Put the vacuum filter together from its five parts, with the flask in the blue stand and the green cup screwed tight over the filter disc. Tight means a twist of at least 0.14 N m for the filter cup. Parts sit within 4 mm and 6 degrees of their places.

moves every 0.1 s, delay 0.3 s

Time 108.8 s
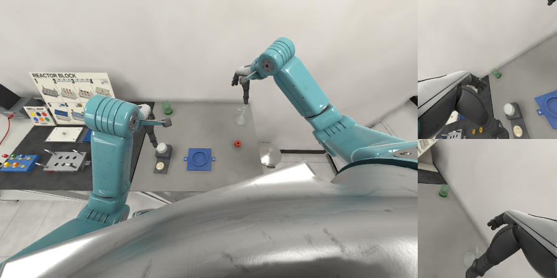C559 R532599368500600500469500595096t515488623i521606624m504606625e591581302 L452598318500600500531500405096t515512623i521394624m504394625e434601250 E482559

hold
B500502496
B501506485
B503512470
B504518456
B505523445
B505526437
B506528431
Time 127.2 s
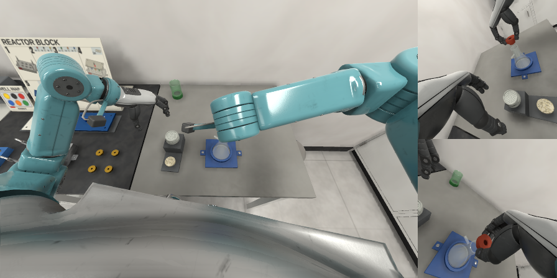C559 R512593312500600500521500598029t515523624i522567625m504568626e579537296 L454590323500600500423500436084t515502624i521403625m504404625e394586271 E511559

R500500500
hold
hold
R499502500
R499505500
R499506500
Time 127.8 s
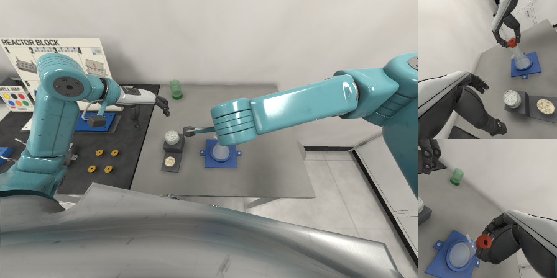C559 R512594313500600500521500598029t515523624i522567625m504568626e579537296 L454590323500600500423500436084t515502624i521403625m504404625e394586271 E511559

R500506500
R500506500
R500506500
R501507500
R500500500t503524493i498485495m501490496
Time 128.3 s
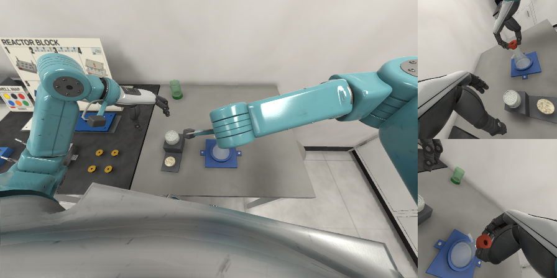C559 R512597313500600500521500598029t515523624i522567625m504568626e579539296 L454590323500600500423500436084t515502624i521403625m504404625e394586271 E511559

hold
hold
hold
hold
hold
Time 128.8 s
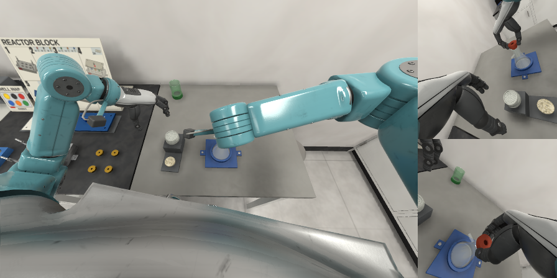C559 R512597313500600500521500598029t516523624i520567625m504568625e579539296 L454590323500600500423500436084t515502624i521403625m504404625e394586271 E511559

Rt501527492i500483495
R501499500
R501497500
R501497500t501526492
R501498501t502525492i499484495
R500501501t502525493
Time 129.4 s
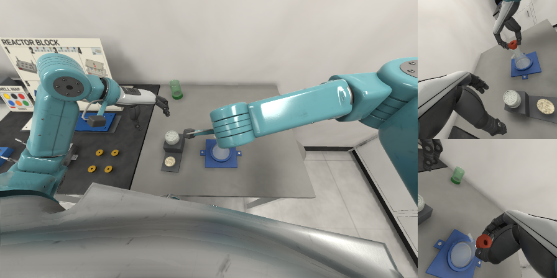C559 R512596313500600500521500598029t516523624i521567625m504568625e579539296 L454590323500600500423500436084t515502624i521403625m504404625e394586271 E511559

R499503501
R499505500t502524493i499485496
R500506499m500491497
R500506499i499486496
R500506500t502523494
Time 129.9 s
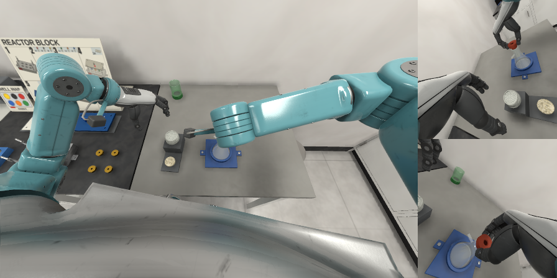C559 R512597313500600500521500598029t515523624i521567625m504568625e579539295 L454590323500600500423500436084t515502624i521403625m504404625e394586271 E511559

R500505500
R500503500t501521494i499487496
Rm501492497
hold
Rt502523494i499486496m501491497
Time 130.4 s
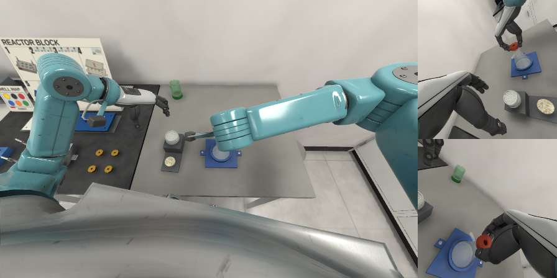C559 R512600313500600500521500598029t515523624i521567626m504568625e579541295 L454590323500600500423500436084t515502624i521403625m504404625e394586271 E511559

Rt501517496i499490497m500494498
R500500500500498500500t500505499i500497499m500498499
R500500500500497500500t500499500i500501500m500501500
R500499500500497500500t500499500i500501500m500501500
Rt500499500i500502500m500502500
R500498500500498500500t500498500i500502500m500502500
R500493500t500494500i500508500m500507500
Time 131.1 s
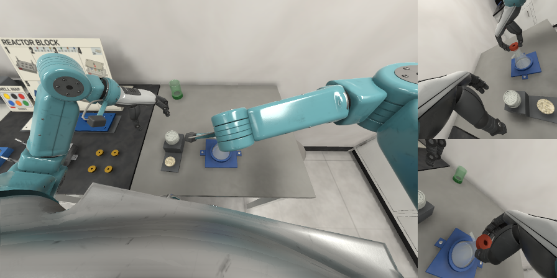C559 R512600313500600500518500598033t516521624i521569626m504569626e580541295 L454590323500600500423500436084t515502624i521403625m504404625e394586271 E511559

R500480501t500490500i500512500m500511500
R502469502500500502500t500486500i500515500m500515500e508481499
R511470505502500510500t500484500i500516500m500516500
R520478507503500519500t500483500i500517500m500517500
R526489510504500527500t500490500
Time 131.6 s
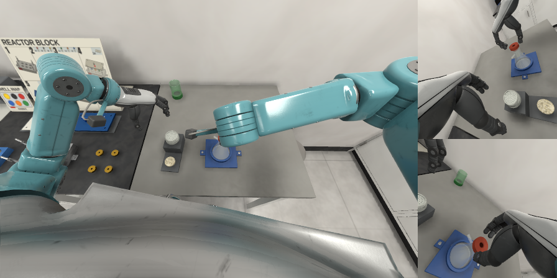C559 R512592313499600500516500599056t515511625i521582626m504581626e582536295 L454590323500600500423500436084t515502624i521403625m504404625e394586271 E511559

R527498511505501530500
R527503509506501531500e562526444
R526504506506501532500
R526505501506500532500
R526506497506500532500 L503501499
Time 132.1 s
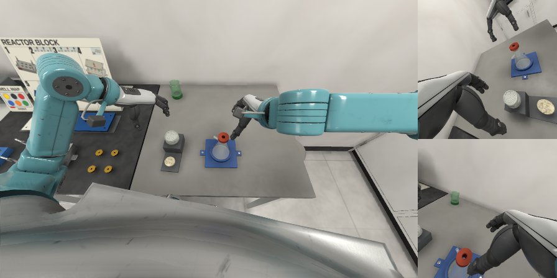C559 R523586319454588508517500599088t515495625i521599626m504598626e613544275 L454590323500600500423500437084t515502624i521403625m504404625e394586271 E511559

R524506492506501532500 L512504496
R522506489506501531500 L521508493500501500500
R516506487504500525500 L519511494
R511506488503500519500 L514514497500501500500
R508504490503500516500 L510516498
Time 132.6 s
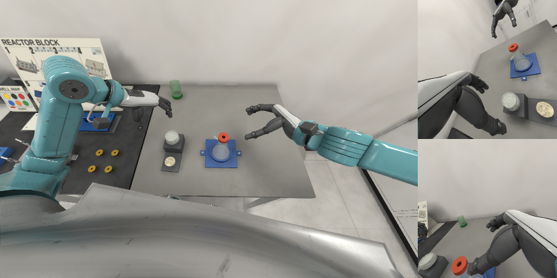C559 R535587317413547516518499598088t515495625i521599626m504598626e629556242 L458592321500600500422500437084t515502624i521403625m504404625e396588272 E511559

R508504490502500516500 L509515498500501500500
R508505490502500516500 L507514498
R508507490503501517500 L503514500
R509508491503501517500 L500514501
R508514493502501512500 L499511501
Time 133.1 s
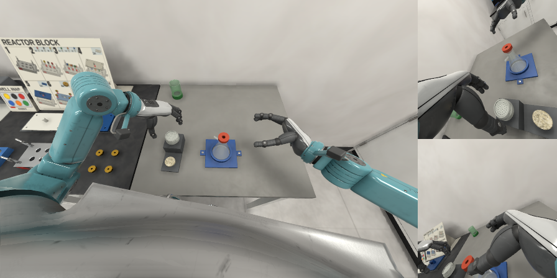C559 R539588311403518517517500599088t515495625i521599626m504598626e626570224 L464599320500600500421500438084t515502624i521403625m504404625e399591269 E511559

R504520495 L500507501
R501516498
R500507499 L500501500
hold
hold
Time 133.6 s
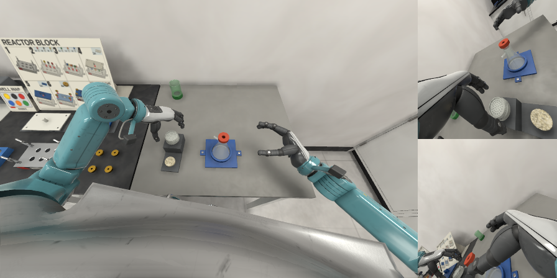C559 R542594307402500518518500598088t515495625i521599626m504598626e617582213 L464604320500600500421500438084t515502624i521403625m504404625e398592266 E511559

L501512500t500499500i500502500m500502500
L501523499t500493500i500508500m500507500e503507485
L501524499t500488500i500512500m500512500
L501519500t500489500i500512500m500512500
L501512501t500489500i500512500m500512500
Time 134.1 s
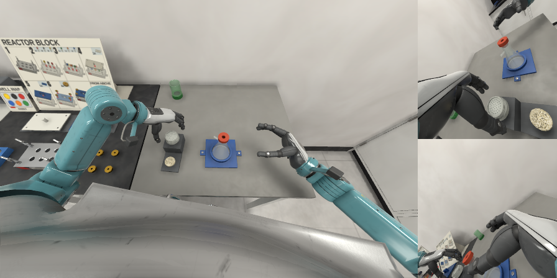C559 R542595307402501518518500598088t515495625i521599626m504598626e617582212 L464609320500600500421500438079t515500625i521407625m504406625e399594263 E511559

L500505500t500490500i500512500m500512500
Lt500490500i500505500m500505500
Lt500502500i500501500m500501500
Lt500489499i500507499m500504499
Lt501476496i499516497m500509498
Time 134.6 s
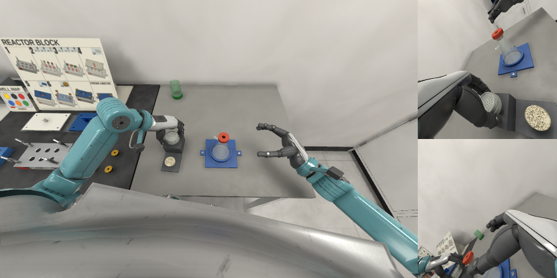C559 R542595307402501518518500598088t515495625i521599626m504598626e617582212 L465614320500600500421500438050t515487625i521423626m504422626e399595260 E511559

Lt502466491i499521495m500512497
hold
L500498500t503465490i499524494m501515496
L500487500t503467491i499523494
L499475500t502469492i499522495m501514497
L499467500t502471493i499520495m501512497
L502464500500501500500t502474494i499517496m501511497
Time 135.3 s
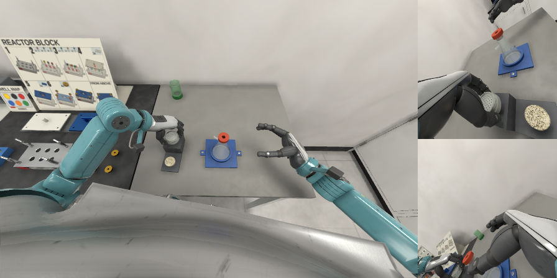C559 R542595307402501518518500598088t515495625i521599626m504598626e617582212 L465614320500600500421500438046t515485624i521425625m504423625e399594261 E511559

L512460499500507500500t501477496i500516497m501510498
L523458497500514500500t501478496i500515497
L537463493499522500500t501479496i499514497m500509498e523483551
L547470489499529500500i499513498e528480551
L552473488500532500500e532475550
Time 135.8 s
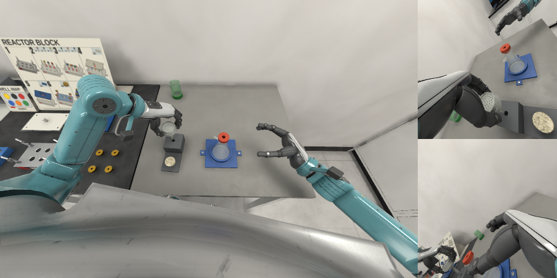C559 R542595307402501518518500598088t515495625i521599626m504598626e617582212 L468595320500600501417500444046t515486625i522425625m504423626e402589278 E511559

L554474488500532499500t502476495i499515497m501510497e540475546
R500500500 L556474489499532499500t502475495i499516496e545471542
L556476490499532499500e550473534
L548486491500529499500
L537499492500524499500t501474495
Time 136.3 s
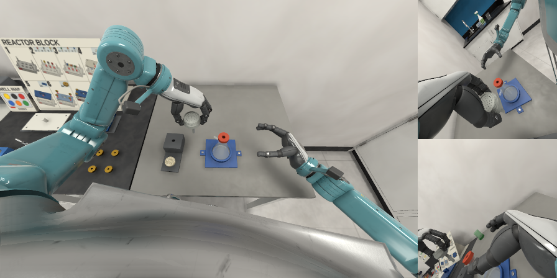C559 R542595307402501518518500598088t515495625i521599626m504598626e617582212 L494579314499600500400499494046t515486624i521425626m504423626e422576304 E511559

L520512496500516499500
L506519498500508499500
L500516499
L500508500t502473494i499517496
hold
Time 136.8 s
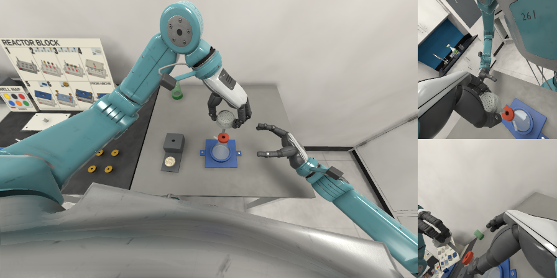C559 R542595307402501518518500598088t515495625i521599626m504598626e617582212 L512577311499600500407499536046t515486624i521425625m504424625e437572309 E511559

hold
hold
hold
L501502502
L501503503
L501504502
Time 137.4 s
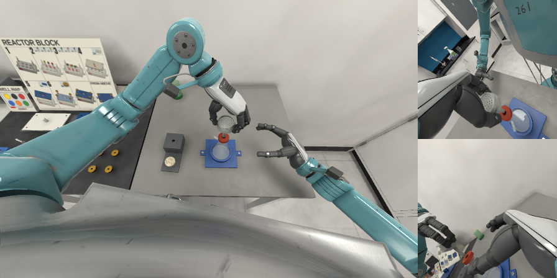C559 R542595307402501518518500598088t515495625i521599626m504598626e617582212 L513580311500600500407500537046t515486624i521425625m504424625e436574308 E511559

L500504501
L500505500
L500506500
L500506500
L500505500
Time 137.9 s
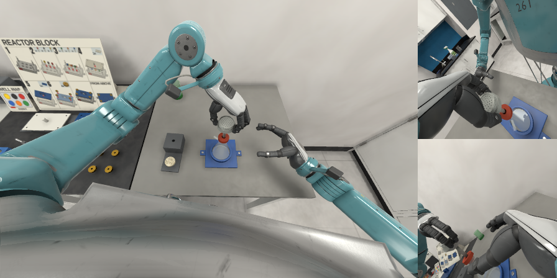C559 R542595307402501518518500598088t515495625i521599626m504598626e617582212 L513582312500600500407500537046t515486624i521425625m504424625e436575307 E511559

L500505500
L500506500
L500506500
L500505500
L500505500
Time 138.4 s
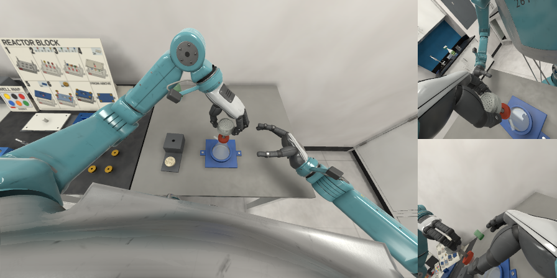C559 R542595307402501518518500598088t515495625i521599626m504598626e617582212 L513585312500600500407500537046t515486624i521425625m504424625e435576306 E511559

L500506500
L500506500
L500505500
L500505500
L500506500
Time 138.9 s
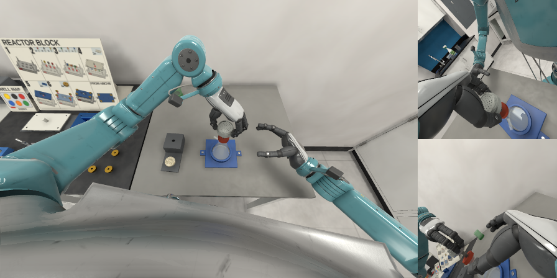C559 R542595307402501518518500598088t515495625i521599626m504598626e617582212 L513588312500600500407500537046t515486624i521425625m504424625e434578305 E511559

L500506500
L500506500
L500506500
L500506500
L500505500
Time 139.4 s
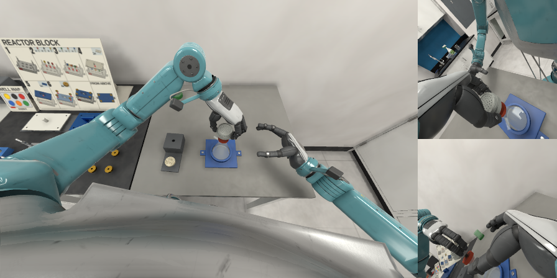C559 R542595307402501518518500598088t515495625i521599626m504598626e617582212 L513592312500600500407500537046t515486624i521425625m504424625e434579304 E511559

L500504500
hold
hold
hold
Rt500499500i499501500m500492499
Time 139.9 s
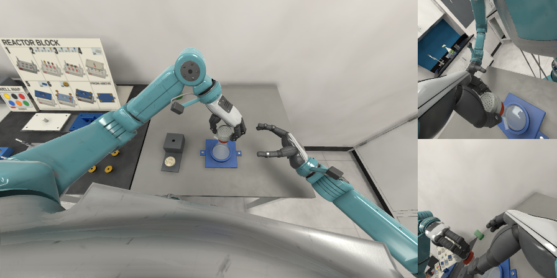C559 R542595307402501518518500598088t515495625i521599626m504598626e617582213 L513594312500600500407500537046t515486624i521426625m504424625e433580304 E511559

Rt500496499i497504499m500470490
Rt500494499i495506499m501452469
Rt500494498i495505498m502458456
Rt500496499m502478465
Rm501494483
Ri500503499m500498493
Rm500500495
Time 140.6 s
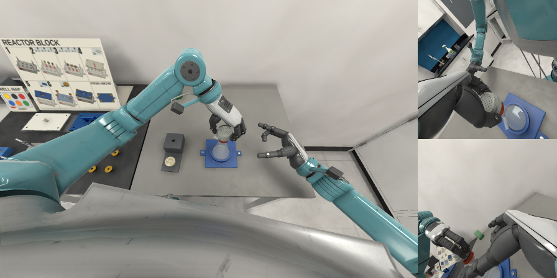C559 R542595307402501518518500598071t515489623i516603624m506546587e617582213 L513594312500600500407500537046t515486624i521426625m504424625e433580304 E511559

hold
Lt501482497i499511498m500507498
L500502500500499500500t500496500i500503500m500502500
L500501500500498500500t500501500i500499500m500499500
L499500500500497500500t500501500i500498500m500498500
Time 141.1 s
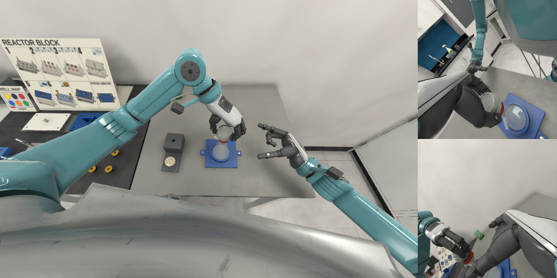C559 R542595307402501518518500598071t515487623i515604624m506544574e617582213 L513594312500600500407500537046t515486624i521425625m504424625e433580304 E511559

L499499500t500501500i500498500m500498500
L500497500500498500500t500502500i500498500m500498500
L500492500t500505500i500492500m500494500
L500480500500501500500t500509500i500487500m500489500
L498467499500503500500t500513500i500484500m500485500
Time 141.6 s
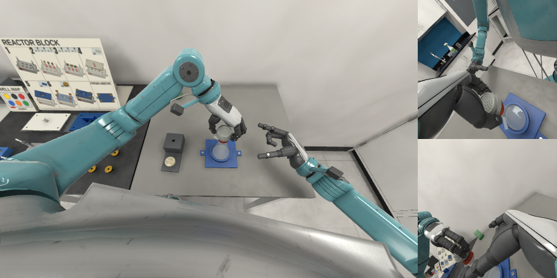C559 R542595307402501518518500598071t515487623i515604624m506544574e617582212 L513593312500600500406500533052t515489624i522423625m504421625e433580303 E511559

L491457498500505500500t500515500i500484500m500483500
L479463496500507500500t500512499m500486500e490477514
L464491493499506500500i499493499e467490501
L454519491499505500500
L452533489499504500500
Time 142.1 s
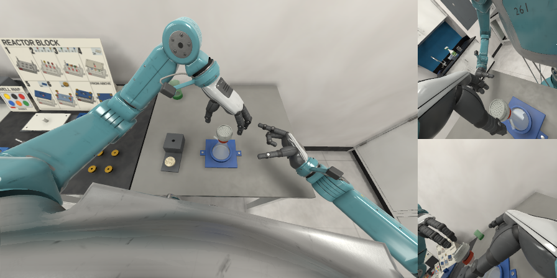C559 R542595307402501518518500598071t515487623i515604624m506544574e617582212 L508576311500600501408500539092t515507624i522400626m504400626e432571309 E511559

L454537489500504501500i500499500
L455538490500504501500
L453539491500504501500
L452538490500504500500
L455538491500504500500
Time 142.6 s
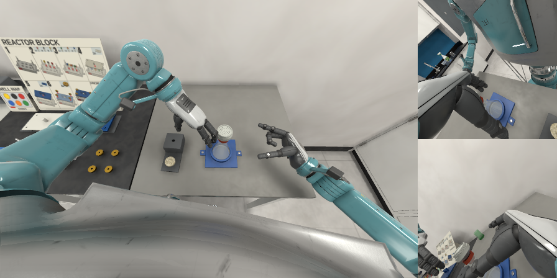C559 R542595307402501518518500598071t515487623i515604624m506544574e617582212 L484592305500600500411500546096t515509624i521396625m504397626e406577295 E511559

L464539492499503501500
L475539494499503501500
L487534496
L496525499
L500513500
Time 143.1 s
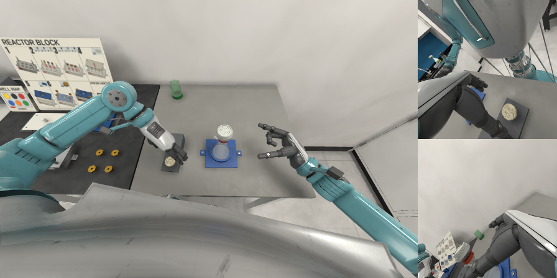C559 R542595307402501518518500598071t515487623i515604624m506544574e617582212 L463613300500600500415501552096t515509624i521397625m504396626e387576276 E511559

hold
hold
hold
hold
hold
Lt500501500i499500500m500510499
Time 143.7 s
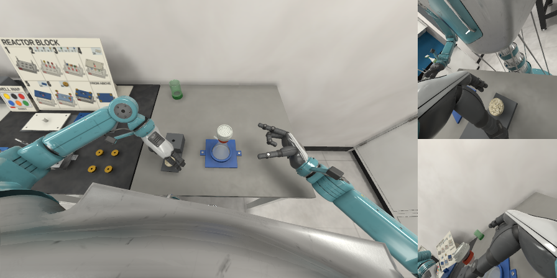C559 R542595307402501518518500598071t515487623i515604624m506544574e617582212 L462619300500600500415500553096t515509624i521397625m504396626e387577274 E511559

Li497499500m500532492
Lt500502500i495498499m501551471
Lm502545457
Lm499524462
Lt500501500i498496498m501510477
Li498499499m501502492
Lm501501496
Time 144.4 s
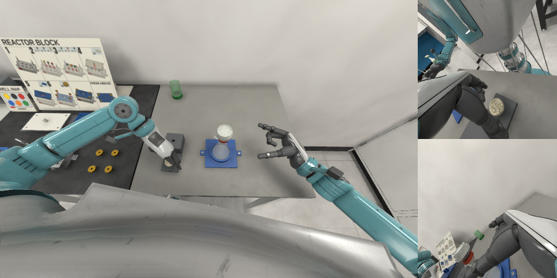C559 R542595307402501518518500598071t515487623i515604624m506544574e617582212 L462619300500600500415500553072t515511623i518397625m505452590e387577274 E511559

Li499499500
Lm500500499
hold
L500501500t500496501i500502501
L501506501t500491502i500507502
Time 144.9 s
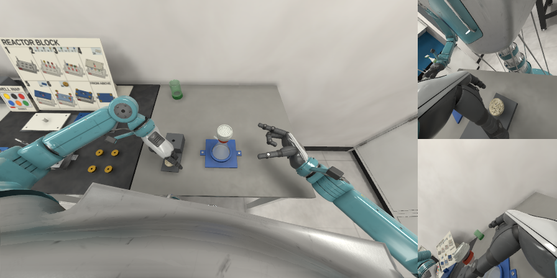C559 R542595307402501518518500598071t515487623i515604624m506544574e617582212 L462619300500600500415500553072t515512623i515394623m506457574e387577274 E511559

L501511501t500487501i500511502
L501514501t500488499i500512501
L500514500t500490495i500511495
L500511500t500491489i500510490
L500508500t501489484i501511484
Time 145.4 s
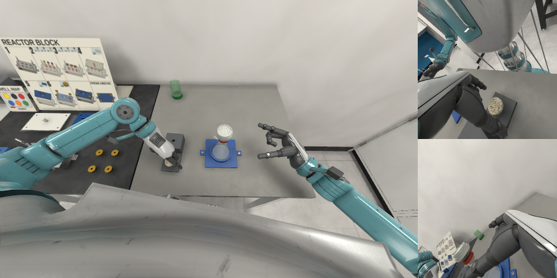C559 R542595307402501518518500598071t515487623i515604624m506544574e617582212 L462622300500600499415500553055t515501625i515404626m506456574e388579274 E511559

L500506501t501490487i501510487
L500504500t501488492i501510492
L500502500t501490497i501510498
L500501500t501495499i501505499
Lt500501500i500502500
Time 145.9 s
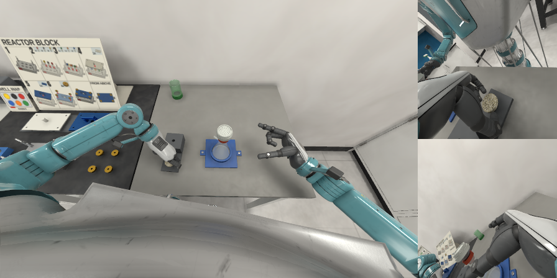C559 R542595307402501518518500598071t515487623i515604624m506544574e617582212 L462627301500600500415500553028t516483608i516423609m506456574e389580273 E511559

Li500502499m500500499
Lt499500499i500503499m500500497
hold
Lt500496499i500504499m500500497
Lm500500497
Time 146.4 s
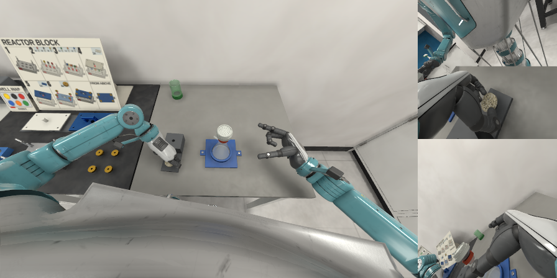C559 R542595307402501518518500598071t515487623i515604624m506544574e617582212 L462628300500600500415500553021t517479607i517430607m506456574e389580273 E511559

L500498500t501495499i501505499m500500497
L501487500i501506498m500500497
L503474500t500494498i501507498m500500497
L515463503m500500497
L528457507
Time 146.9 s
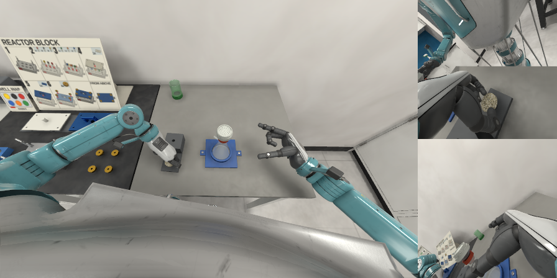C559 R542595307402501518518500598071t515487623i515604624m506544574e617582212 L462627300500600499415500553020t517478607i517430608m506456569e388579273 E511559

L538456510m500500497
L543458511
L544460511
L544460510m500499499
L543461510
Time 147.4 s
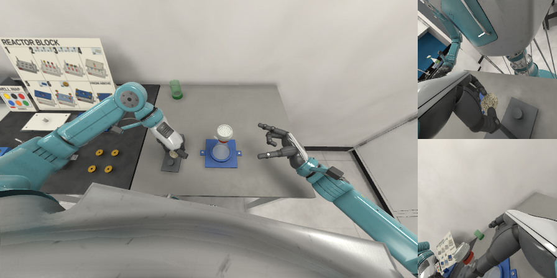C559 R542595307402501518518500598071t515487623i515604624m506544574e617582212 L475606304500600500415500553020t517478607i517430608m506456564e401580288 E511559

L543462510
L544461511
L544463511
L536486508
L525512504
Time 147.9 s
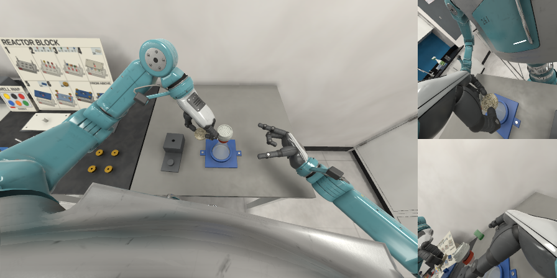C559 R542595307402501518518500598071t515487623i515604624m506544574e617582212 L499585309499600499415500553020t517478607i517430608m506455563e427573307 E511559

L513525502
L504525501501500499500
L500518499
L500508500
L500503500
